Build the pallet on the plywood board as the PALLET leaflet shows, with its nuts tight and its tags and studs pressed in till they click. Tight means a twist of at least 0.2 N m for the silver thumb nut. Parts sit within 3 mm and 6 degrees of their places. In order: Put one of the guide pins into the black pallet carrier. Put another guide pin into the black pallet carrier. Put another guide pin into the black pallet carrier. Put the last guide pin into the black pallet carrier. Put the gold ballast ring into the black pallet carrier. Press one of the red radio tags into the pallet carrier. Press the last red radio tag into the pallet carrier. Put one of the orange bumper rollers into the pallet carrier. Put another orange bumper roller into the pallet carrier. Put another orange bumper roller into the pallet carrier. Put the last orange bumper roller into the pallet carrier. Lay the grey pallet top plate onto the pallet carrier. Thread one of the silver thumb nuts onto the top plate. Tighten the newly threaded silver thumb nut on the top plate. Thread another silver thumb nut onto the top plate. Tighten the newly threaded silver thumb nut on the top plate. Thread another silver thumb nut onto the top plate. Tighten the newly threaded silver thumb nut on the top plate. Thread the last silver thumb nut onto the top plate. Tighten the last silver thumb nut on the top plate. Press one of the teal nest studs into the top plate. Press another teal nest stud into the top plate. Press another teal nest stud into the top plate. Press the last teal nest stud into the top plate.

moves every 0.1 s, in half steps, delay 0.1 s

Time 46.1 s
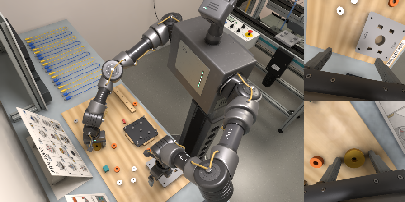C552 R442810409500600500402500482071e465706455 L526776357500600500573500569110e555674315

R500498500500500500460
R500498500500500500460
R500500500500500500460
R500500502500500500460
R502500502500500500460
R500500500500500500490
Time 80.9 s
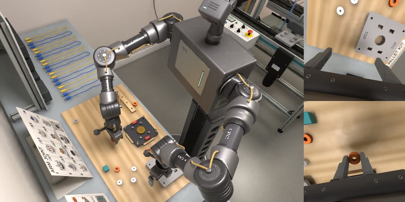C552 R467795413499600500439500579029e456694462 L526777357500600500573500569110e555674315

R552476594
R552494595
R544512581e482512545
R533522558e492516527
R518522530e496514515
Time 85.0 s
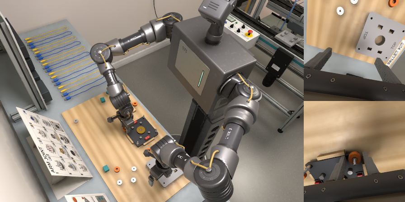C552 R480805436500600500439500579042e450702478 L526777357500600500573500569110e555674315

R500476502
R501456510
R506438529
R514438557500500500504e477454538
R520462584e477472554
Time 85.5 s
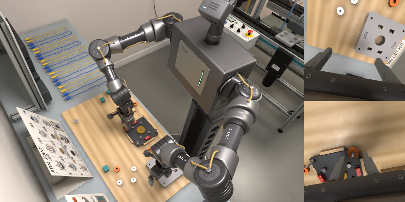C552 R480797439500600500439500579042e448696480 L526777357500600500573500569110e555674315

R525488603500500498506e483498567
R526500609e486508573
R528502609
R528502609
R527504605502500500504
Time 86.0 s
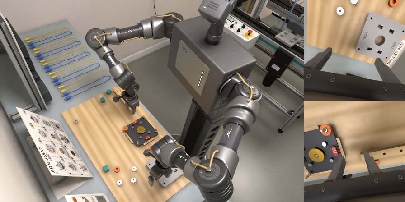C552 R487792466500600499439501579048e443695501 L526776357500600500573500569110e555674315

R527514601
R520526584
R511538551500500500500e514548569
R505538520e516548544
R501522504e511530523
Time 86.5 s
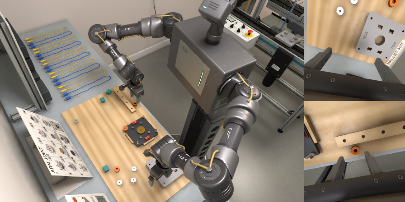C552 R492798486500600500439500579052e445705518 L526776357500600500573500569110e555674315

R500506498
hold
hold
R500510500
R500522500
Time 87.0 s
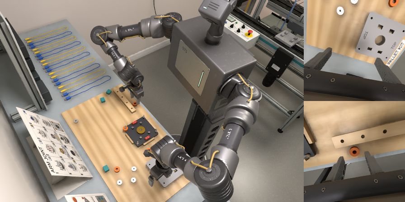C552 R492800486500600500439500579052e445706519 L526777357500600500573500569110e555674315

R500534498
R500538498
R500536500
R500528502
R500516500
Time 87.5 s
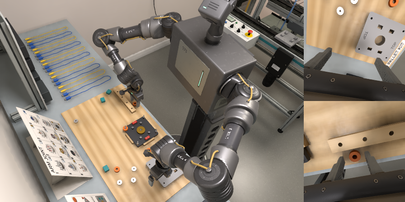C552 R492808485500600500439500579052e447712521 L526777357500600500573500569110e555674315

hold
hold
R500500500500500500460
R500500500500500500460
R500500500500500500460
R500500500500500500460
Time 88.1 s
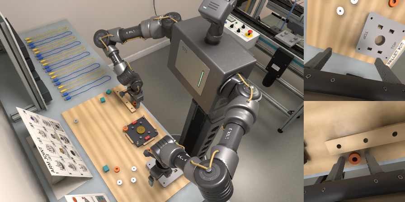C552 R491810485500600500439500579041e448713522 L526777357500600500573500569110e555674315

R500500500500500500467
hold
hold
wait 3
R500478500
R502454498
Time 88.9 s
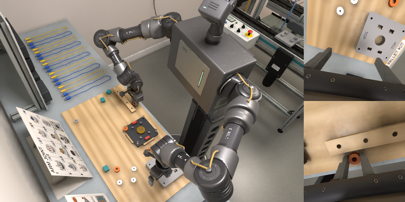C552 R491810486500600500439500579028e448712522 L526777357500600500573500569110e555674315

R506424489e479448453
R514410474e476436417
R526426444
R540456415
R550482398
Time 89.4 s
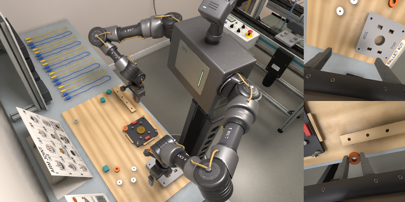C552 R495792478500600499439501579028e444701499 L526776357500600500573500569110e555674315

R550494396e537484339
R543510417e538486375
R532520439e535500418
R516522469e521510465
R505514491e507510493
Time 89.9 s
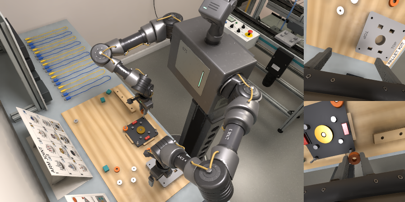C552 R505793458500600500439499579028e451699473 L526777356500600500573500569110e555674315

R498506500e503506504
Re501504504
R500500500
hold
hold
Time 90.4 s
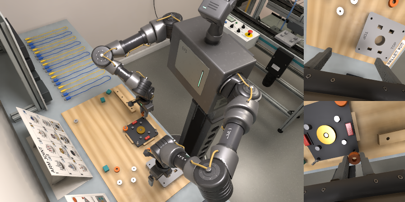C552 R506795456500600500439500579028e452701472 L526777357500600500573500569110e555674315

hold
R500502502500500502500
R500506502
R500510500
R500512500
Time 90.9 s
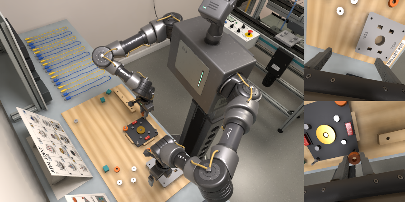C552 R506796457499600500439500579028e453702472 L526776357500600500573500569110e555674315

R500512500
R500512502
R500512502
R500512500
R500512500
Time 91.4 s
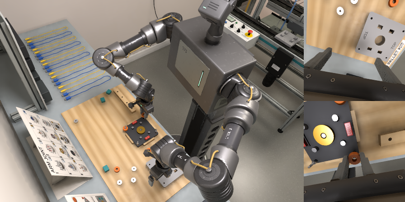C552 R506799457499600500439499579028e453705473 L526776357500600500573500569110e555674315

R500512500
R500512500
R500512500
R500512500
R500512500
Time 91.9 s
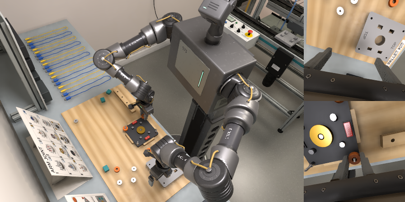C552 R506802457499600500439499579028e453708474 L526777357500600500573500569110e555674315

R500510500
R502510500
R500512500
R500510500
hold
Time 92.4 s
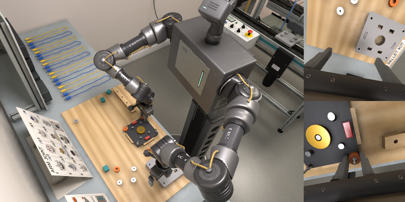C552 R506805457499600500439499579028e454710475 L526777357500600500573500569110e555674315

hold
R500500500
hold
hold
hold
R500500500500500500514
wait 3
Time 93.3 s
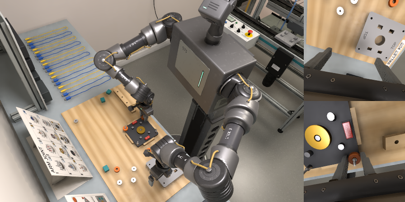C552 R506805456499600500439499579039e454710475 L526777357500600500573500569110e555674315

R500496500 L501500504500500500494
R500480502 L497506519
R498460502 L492514542500500500481
R487434508 L484522571
R470420516 L479528594500500500468
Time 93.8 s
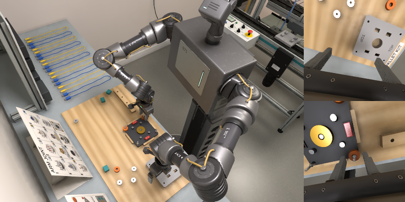C552 R505797457499600500439500579042e452704474 L525779364500600500573500569110e548677319

R440432533 L475532609e404540579
R416454549 L476534613500500500468e405538586
R403472558 L476534613
R399474559 L476536613500500500485
R401476557e482454640 L479542604
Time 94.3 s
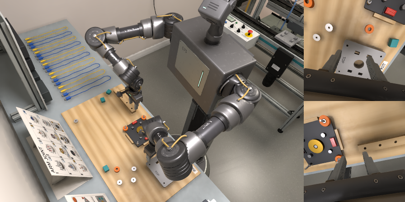C552 R485785468499600500439500579042e442688500 L518788392500600500573500569052e525687340

R403474553e491452633 L483548591
R403476553e502458623 L490552556
R401476553e510464614 L496550525
R403476555e515468601 L499530504
R408476552e519472586
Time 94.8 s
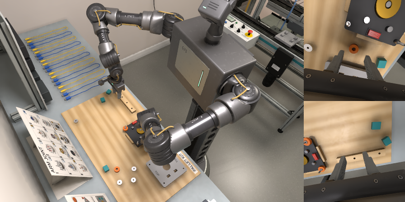C552 R460779482500600500439500579042e443678531 L516799405501600500573500569052e519699353

R427482541e514482557
R448488530e511488535
R472494514
hold
hold
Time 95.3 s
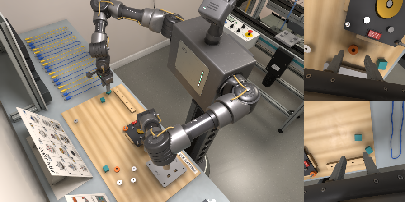C552 R448776489500600500439500579042e445675540 L516799405500600500573500569052e519699353

hold
hold
L498510500
L496522499
L496536499
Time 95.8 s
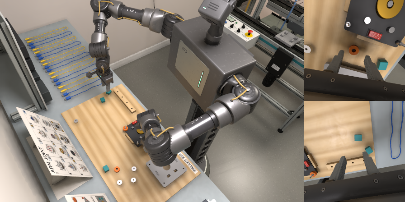C552 R448776488499600500439500579042e445675540 L515801405500600500573500569052e519700353

L498542498
L500538500500500502500
L500528500
L500516500
hold
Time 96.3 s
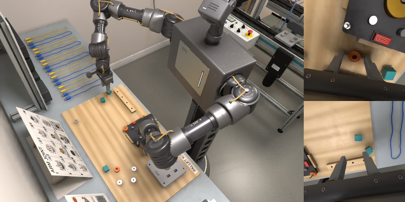C552 R448776488499600500439500579042e445675540 L515809405500600500573500569052e521706353

hold
L502498500500500500460
L502498500500500500460
L500500500500500500460
L500500500500500500460
L500500500500500500469e497494505
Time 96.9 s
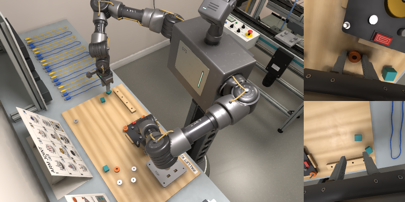C552 R448776488499600500439500579042e445675540 L515810405499600500573500569029e521707354

hold
hold
hold
hold
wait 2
L500480500
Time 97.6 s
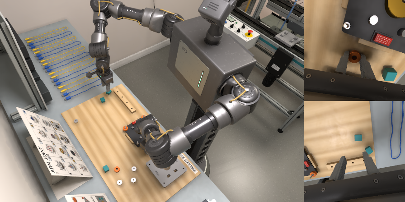C552 R448776488499600500439500579042e445675540 L515810405499600500573500569028e521706354

L500458502
L503430508
L509416519
L517424550e468448541
L528450579e460474574
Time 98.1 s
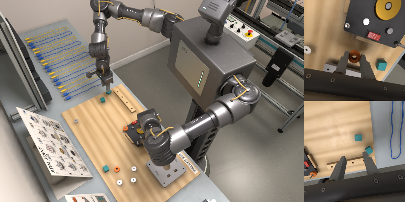C552 R448776488499600500439499579042e445675540 L516795407499600500573500569028e517695356

R500500502 L534476598e460500599
L537494602e465512606
L530510585e477522594
L522522557
L512522529
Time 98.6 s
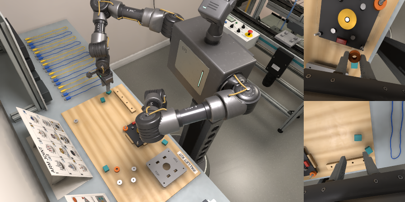C552 R448776489499600500439500579042e445675540 L523792430500600500573501569028e509698378

L505514509
L500506500
hold
hold
hold
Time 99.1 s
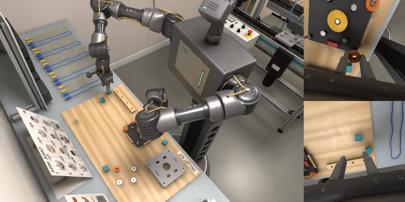C552 R448776488499600500439500579042e445675540 L524795432500600500573500569028e509700379

hold
hold
L502502500
L502506502500500498500
L502510502
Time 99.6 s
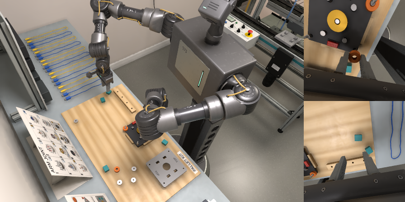C552 R448776488499600500439500579042e445675540 L525795432500600500573500569028e509700380

L500512500
L500512498
L500512498
L502512500
L500512500
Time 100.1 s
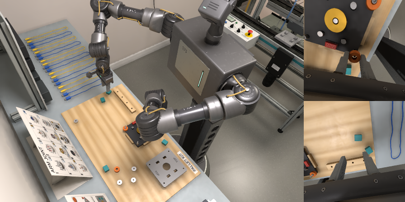C552 R448776488499600500439500579042e445675540 L525798432500600500573500569028e510703380

L500512500
L500512500
L502512502
L502512500
L500512500
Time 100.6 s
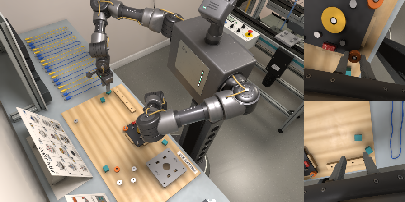C552 R448776488499600500439500579042e445675540 L525801432501600500573500569028e511705380

L500512500
L500512500
L500510500
L500510500
L500508500
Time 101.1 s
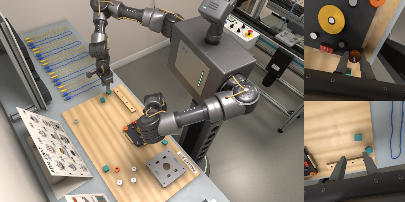C552 R448776488499600500439500579042e445675540 L525804432500600500573500569028e512708380

hold
L500502500
hold
hold
L500500500
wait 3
L500500500500500500515
L500500500500500500510
hold
hold
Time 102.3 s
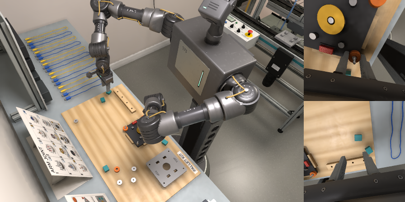C552 R448776488499600500439500579042e445675540 L525805432500600500573500569038e512708379

L502500500500500500504
hold
L500498500
L500482500
L498462498
L483444482
L466436462
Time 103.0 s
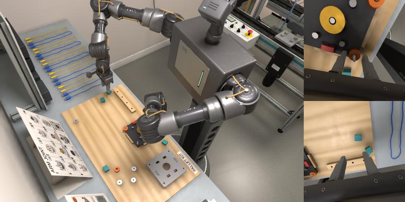C552 R448776488499600500439500579042e445675540 L524800432500600500573500569042e511703378

L447454439
L434480423500500500504
L427498416e520470426
L423500414e521472434
L421500414e522474440
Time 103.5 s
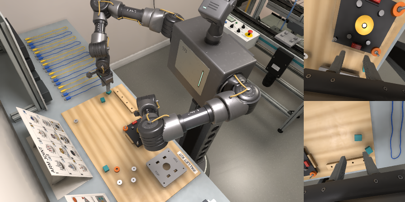C552 R448776488499600500439500579042e445675540 L511792417500600500573500569046e513694364

L423500416500500500503e519480453
L425500416
L423500414
L423500412
L425502414
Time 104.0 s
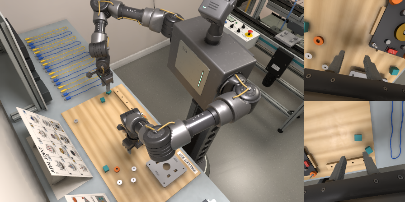C552 R448776488499600500439500579042e445675540 L489792393501600500573499569049e518689351

L428508420e502494498
L433518427498500502503
L453530452
L481540479
L497532496
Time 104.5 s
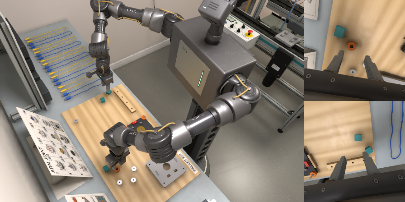C552 R448776488499600500439500579042e445675540 L474797376500600500573500568052e518692353

hold
hold
hold
L500500500
hold
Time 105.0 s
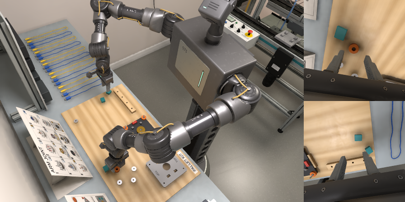C552 R448776488499600500439500579042e445675540 L474800376500600500573500568052e518693353

hold
hold
L496510503
L492520503
L492534503502500500500
L494540501
